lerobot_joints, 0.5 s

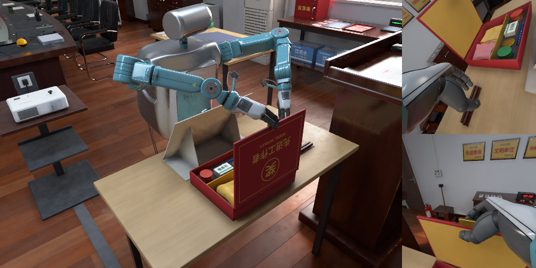R joints 132 32 -125 86 93 -19 81, 669 -76 347, 17 68 -71, 99 -9 14, 25, tips 15 27 125, 21 67 125, 4 67 125. L joints 122 68 -124 122 75 -39 25, 478 247 142, 0 0 -100, -82 58 0, 36, tips 15 -21 124, 21 -72 125, 4 -72 125. Torso joints 259. Base. Camera 1226 -771 854, -68 50 -53, 62 79 -5
{"right_j1.pos": 132.1, "right_j2.pos": 31.6, "right_j3.pos": -124.6, "right_j4.pos": 86.4, "right_j5.pos": 92.7, "right_j6.pos": -18.6, "right_j7.pos": 81.4, "right_grip.pos": 26, "right_thumb_x.pos": 15.1, "right_thumb_y.pos": 27.2, "right_thumb_z.pos": 124.6, "right_index_x.pos": 20.8, "right_index_y.pos": 67.2, "right_index_z.pos": 125.1, "right_middle_x.pos": 4.1, "right_middle_y.pos": 67.0, "right_middle_z.pos": 125.3, "left_j1.pos": 121.7, "left_j2.pos": 67.9, "left_j3.pos": -124.2, "left_j4.pos": 121.7, "left_j5.pos": 74.5, "left_j6.pos": -39.5, "left_j7.pos": 25.1, "left_grip.pos": 37, "left_thumb_x.pos": 15.2, "left_thumb_y.pos": -21.4, "left_thumb_z.pos": 124.2, "left_index_x.pos": 21.0, "left_index_y.pos": -72.1, "left_index_z.pos": 125.3, "left_middle_x.pos": 4.1, "left_middle_y.pos": -71.8, "left_middle_z.pos": 125.1, "t1.pos": 258.9, "forward.pos": 0.0, "left.pos": 0.0, "turn_left.pos": 0.0}

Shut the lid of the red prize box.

{"right_j1.pos": 110.4, "right_j2.pos": 50.9, "right_j3.pos": -100.8, "right_j4.pos": 102.2, "right_j5.pos": 107.0, "right_j6.pos": -11.9, "right_j7.pos": 46.1, "right_grip.pos": 26, "right_thumb_x.pos": 15.1, "right_thumb_y.pos": 26.9, "right_thumb_z.pos": 124.7, "right_index_x.pos": 20.8, "right_index_y.pos": 67.1, "right_index_z.pos": 125.1, "right_middle_x.pos": 4.1, "right_middle_y.pos": 67.0, "right_middle_z.pos": 125.3, "left_j1.pos": 122.0, "left_j2.pos": 67.8, "left_j3.pos": -124.1, "left_j4.pos": 121.8, "left_j5.pos": 74.7, "left_j6.pos": -39.8, "left_j7.pos": 25.2, "left_grip.pos": 37, "left_thumb_x.pos": 15.1, "left_thumb_y.pos": -21.5, "left_thumb_z.pos": 124.3, "left_index_x.pos": 21.1, "left_index_y.pos": -71.9, "left_index_z.pos": 125.3, "left_middle_x.pos": 3.8, "left_middle_y.pos": -72.5, "left_middle_z.pos": 125.0, "t1.pos": 257.1, "forward.pos": 0.0, "left.pos": 0.1, "turn_left.pos": 0.0}
